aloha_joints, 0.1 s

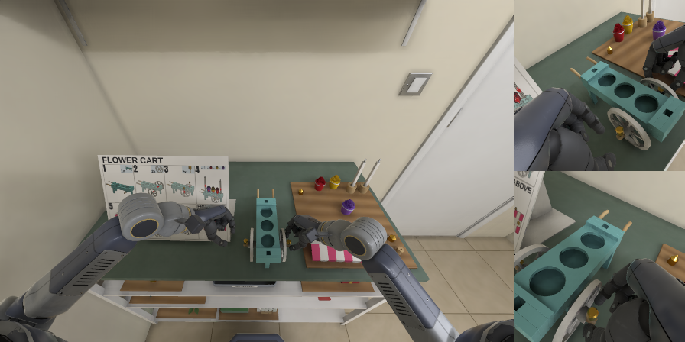R joints 79 34 -93 124 44 -73 29, 394 -104 69, -10 38 -92, 97 23 -1, 14, tips 15 27 124, 15 67 125, 6 43 74, -10 39 65, -21 39 58. L joints 66 55 -82 126 65 -72 35, 374 81 137, -18 -36 -91, -90 43 0, 14, tips 15 -26 124, 15 -68 126, 7 -44 74, -10 -40 66, -22 -40 59. Torso joints 538. Base. Head 0 41. Camera 117 0 608, 75 0 -66, 0 -100 0
[1.144, 0.957, -1.434, 2.205, 1.135, -1.265, 0.605, 0.15, 0.015, -0.026, 0.124, 0.015, -0.068, 0.126, 0.007, -0.044, 0.074, -0.010, -0.040, 0.066, -0.022, -0.040, 0.059, 1.379, 0.594, -1.625, 2.158, 0.760, -1.283, 0.504, 0.14, 0.015, 0.027, 0.124, 0.015, 0.067, 0.125, 0.006, 0.043, 0.074, -0.010, 0.039, 0.065, -0.021, 0.039, 0.058, 0.538, 0.000, 0.000, 0.000, 0.000, 0.721]

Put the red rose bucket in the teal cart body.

[1.144, 0.957, -1.434, 2.205, 1.135, -1.264, 0.605, 0.15, 0.015, -0.026, 0.124, 0.015, -0.068, 0.126, 0.006, -0.044, 0.074, -0.010, -0.040, 0.066, -0.022, -0.040, 0.059, 1.377, 0.596, -1.620, 2.160, 0.763, -1.286, 0.505, 0.14, 0.016, 0.027, 0.124, 0.015, 0.068, 0.125, 0.007, 0.044, 0.074, -0.010, 0.040, 0.066, -0.022, 0.039, 0.060, 0.538, 0.000, 0.000, 0.000, 0.000, 0.722]
